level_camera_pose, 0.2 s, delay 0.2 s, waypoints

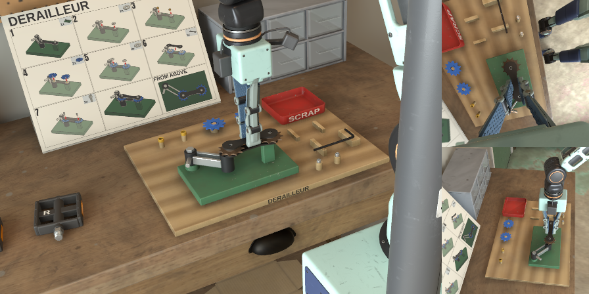R 0 569 942, 0 100 0, 40 0 -92, 15. Base. Camera 1555, -5 53 84, 100 9 0
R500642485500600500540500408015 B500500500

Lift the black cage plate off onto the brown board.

R500642485500600500541500409009
